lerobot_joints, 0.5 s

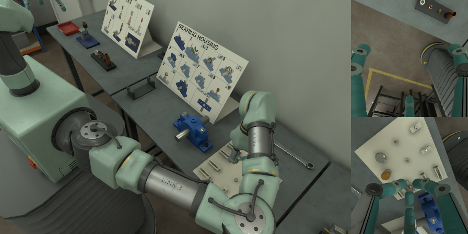R joints 79 85 -70 113 -129 121 60, 364 -471 128, 1 0 -100, -30 95 0, 15, tips 0 -15 146, 13 8 147, -14 8 146. L joints 154 70 -132 81 -135 148 -103, 379 554 325, 0 0 -100, 65 -76 0, 142, tips 0 82 147, 71 -41 147, -71 -41 147. Torso joints 357. Base. Camera -93 -565 792, 52 41 -75, 62 -78 0
{"right_j1.pos": 79.1, "right_j2.pos": 84.5, "right_j3.pos": -70.4, "right_j4.pos": 113.3, "right_j5.pos": -129.3, "right_j6.pos": 121.1, "right_j7.pos": 59.5, "right_grip.pos": 11, "right_thumb_x.pos": 0.0, "right_thumb_y.pos": -15.2, "right_thumb_z.pos": 146.3, "right_index_x.pos": 13.1, "right_index_y.pos": 7.7, "right_index_z.pos": 146.5, "right_middle_x.pos": -13.9, "right_middle_y.pos": 8.1, "right_middle_z.pos": 145.8, "left_j1.pos": 154.5, "left_j2.pos": 70.2, "left_j3.pos": -131.9, "left_j4.pos": 80.9, "left_j5.pos": -134.6, "left_j6.pos": 148.0, "left_j7.pos": -103.5, "left_grip.pos": 100, "left_thumb_x.pos": 0.0, "left_thumb_y.pos": 82.0, "left_thumb_z.pos": 146.6, "left_index_x.pos": 71.1, "left_index_y.pos": -41.0, "left_index_z.pos": 146.5, "left_middle_x.pos": -71.1, "left_middle_y.pos": -41.0, "left_middle_z.pos": 146.5, "t1.pos": 357.4, "forward.pos": 0.0, "left.pos": 0.0, "turn_left.pos": 0.0}

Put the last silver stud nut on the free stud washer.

{"right_j1.pos": 86.4, "right_j2.pos": 80.7, "right_j3.pos": -76.2, "right_j4.pos": 115.6, "right_j5.pos": -128.8, "right_j6.pos": 123.1, "right_j7.pos": 17.1, "right_grip.pos": 0, "right_thumb_x.pos": 0.0, "right_thumb_y.pos": -10.2, "right_thumb_z.pos": 144.3, "right_index_x.pos": 7.1, "right_index_y.pos": 3.7, "right_index_z.pos": 143.5, "right_middle_x.pos": -8.5, "right_middle_y.pos": 5.1, "right_middle_z.pos": 143.9, "left_j1.pos": 154.1, "left_j2.pos": 70.4, "left_j3.pos": -131.4, "left_j4.pos": 80.9, "left_j5.pos": -135.2, "left_j6.pos": 148.5, "left_j7.pos": -103.8, "left_grip.pos": 100, "left_thumb_x.pos": 0.0, "left_thumb_y.pos": 82.0, "left_thumb_z.pos": 146.6, "left_index_x.pos": 71.1, "left_index_y.pos": -41.1, "left_index_z.pos": 146.5, "left_middle_x.pos": -71.1, "left_middle_y.pos": -41.0, "left_middle_z.pos": 146.5, "t1.pos": 357.7, "forward.pos": -0.1, "left.pos": 0.0, "turn_left.pos": 0.0}
